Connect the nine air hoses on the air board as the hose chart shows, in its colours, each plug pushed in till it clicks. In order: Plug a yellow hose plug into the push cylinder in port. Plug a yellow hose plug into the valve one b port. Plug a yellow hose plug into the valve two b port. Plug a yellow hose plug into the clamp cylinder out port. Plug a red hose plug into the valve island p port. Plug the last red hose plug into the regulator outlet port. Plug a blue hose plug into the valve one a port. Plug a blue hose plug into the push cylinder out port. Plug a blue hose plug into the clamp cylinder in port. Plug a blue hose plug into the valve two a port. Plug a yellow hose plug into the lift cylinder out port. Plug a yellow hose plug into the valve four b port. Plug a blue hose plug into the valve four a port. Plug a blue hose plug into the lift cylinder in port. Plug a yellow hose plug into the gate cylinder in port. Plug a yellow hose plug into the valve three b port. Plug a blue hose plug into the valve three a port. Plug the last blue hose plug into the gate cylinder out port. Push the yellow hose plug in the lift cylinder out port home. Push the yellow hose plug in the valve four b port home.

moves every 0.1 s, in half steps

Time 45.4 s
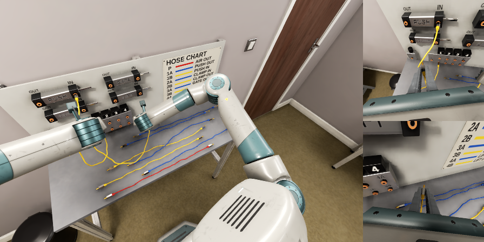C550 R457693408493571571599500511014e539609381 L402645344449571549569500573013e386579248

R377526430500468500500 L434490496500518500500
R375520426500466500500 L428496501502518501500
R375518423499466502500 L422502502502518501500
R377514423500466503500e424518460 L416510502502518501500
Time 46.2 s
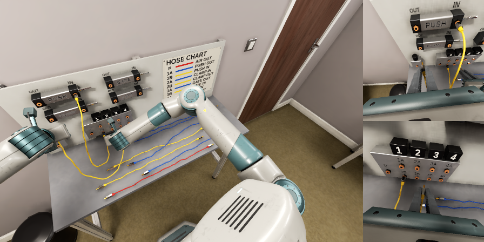C550 R418699385467570563589499546014e514616368 L376650345462571559584499555013e375595226

R453518483499486502500 L479512507500516500500
R478514498
L505498504499504502500
L504498501
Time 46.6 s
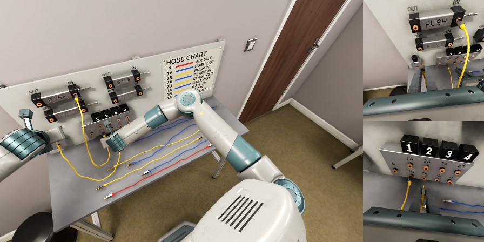C550 R413701384464571561587500550014e512619367 L374651346465571561586500550013e374598224

hold
hold
hold
hold
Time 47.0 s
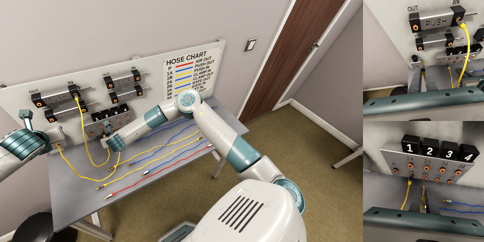C550 R413701384464571561587500550014e511619367 L374651346465571561587500550013e374598223

R507498501 L507496501
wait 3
R503498500
hold
hold
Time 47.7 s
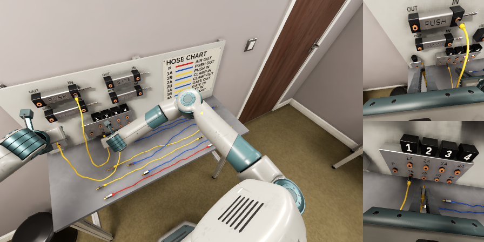C550 R414701384464571561587500550014e512619367 L374651346465571561587500550013e374598224

R493496509
R485496519500498500500
R481494523
R484496523 L503498500
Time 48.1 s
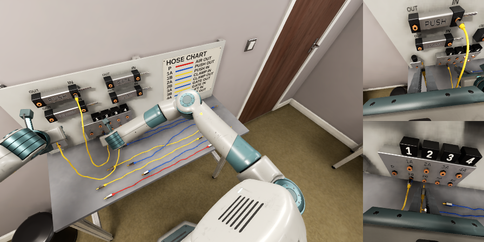C550 R411701387464571561586500550014e511619367 L374651346465571561587500550013e374598224

R488496521
R492496519
R496496515
R496498512
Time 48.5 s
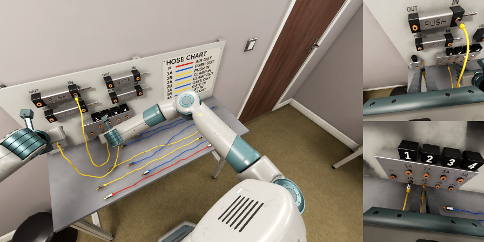C550 R409701390464571561586500551014e511620366 L374651346465571561587500550013e374598224

hold
R501498506
hold
hold
R497498510
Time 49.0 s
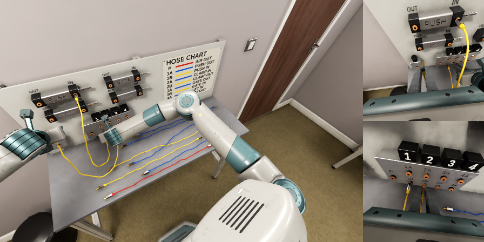C550 R409701390464571561586500551014e510621366 L375651346465571561587500550013e374598224

R492498519
R489498527
R489498527
R490498525
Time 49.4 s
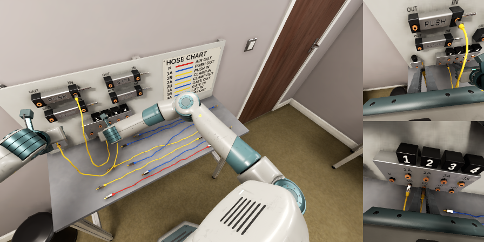C550 R408701392465572560586500551014e510622366 L375651346465571561587500550013e374598224

L502500501
R493498518
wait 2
R496498515
R497498510503500502514
